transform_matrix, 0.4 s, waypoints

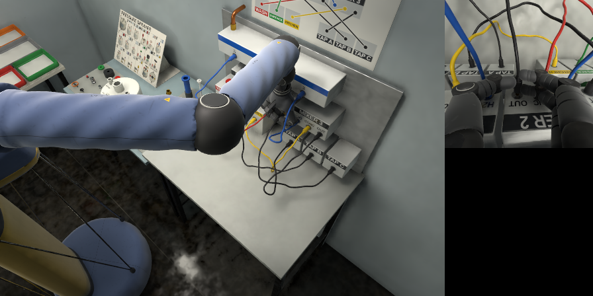R 917 -436 1025, 14 9 -99, -7 99 8, 5, tips 0 -16 159, 15 9 161, -15 14 161. Base. Camera 254 -969 1961, 35 49 -80, 76 -64 -6
matrix: -0.988 -0.071 0.135 0.917 -0.059 0.994 0.092 -0.436 -0.141 0.083 -0.987 1.025; gripper: 0.005; thumb: 0.000 -0.016 0.159; index: 0.015 0.009 0.161; middle: -0.015 0.014 0.161
base: 0.000 0.000 0.000

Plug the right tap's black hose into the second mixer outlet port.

matrix: -0.990 -0.071 0.124 0.917 -0.059 0.994 0.096 -0.436 -0.130 0.087 -0.988 1.028; gripper: 0.000; thumb: 0.000 -0.007 0.154; index: 0.015 0.001 0.157; middle: -0.015 0.006 0.158
